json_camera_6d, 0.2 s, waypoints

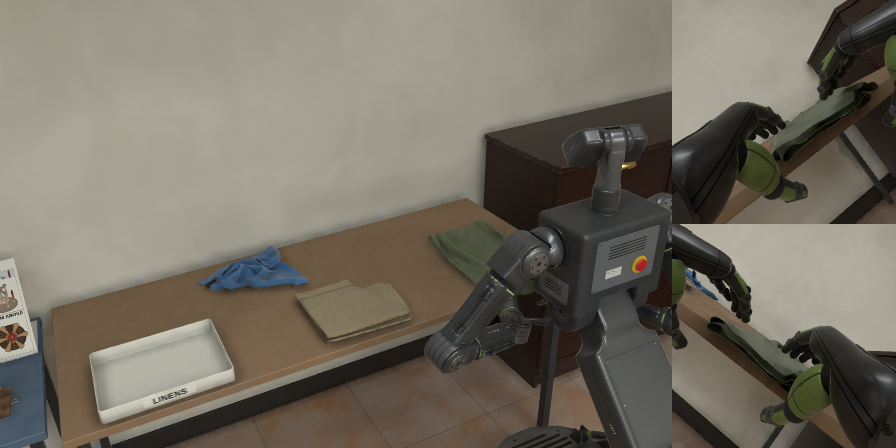R 637 212 2049, -52 36 78, -51 -86 5, 80, tips 15 -1 124, 21 94 126, 4 94 125, -12 95 122, -27 95 107. L 525 240 2008, 1 22 98, 7 97 -22, 80, tips 15 1 124, 21 -94 125, 4 -94 125, -13 -95 121, -27 -96 107. Base. Camera 1166, -6 -89 -45
{"right": {"position": [0.637, 0.212, 2.049], "rotation": [-0.686, 0.370, -0.627, -0.511, -0.858, 0.054], "gripper": 0.080, "thumb": [0.015, -0.001, 0.124], "index": [0.021, 0.094, 0.126], "middle": [0.004, 0.094, 0.125], "ring": [-0.012, 0.095, 0.122], "little": [-0.027, 0.095, 0.107]}, "left": {"position": [0.525, 0.240, 2.008], "rotation": [0.997, -0.073, 0.009, 0.073, 0.973, -0.217], "gripper": 0.080, "thumb": [0.015, 0.001, 0.124], "index": [0.021, -0.094, 0.125], "middle": [0.004, -0.094, 0.125], "ring": [-0.013, -0.095, 0.121], "little": [-0.027, -0.096, 0.107]}, "base": [0.000, 0.000, 0.000]}

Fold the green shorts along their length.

{"right": {"position": [0.635, 0.213, 2.050], "rotation": [-0.686, 0.371, -0.626, -0.507, -0.861, 0.045], "gripper": 0.079, "thumb": [0.015, -0.001, 0.125], "index": [0.021, 0.094, 0.126], "middle": [0.004, 0.095, 0.125], "ring": [-0.012, 0.094, 0.122], "little": [-0.027, 0.095, 0.107]}, "left": {"position": [0.525, 0.241, 2.008], "rotation": [0.997, -0.075, 0.009, 0.076, 0.975, -0.210], "gripper": 0.079, "thumb": [0.015, 0.001, 0.124], "index": [0.021, -0.094, 0.125], "middle": [0.004, -0.094, 0.125], "ring": [-0.013, -0.095, 0.121], "little": [-0.027, -0.096, 0.107]}, "base": [0.000, 0.000, 0.000]}
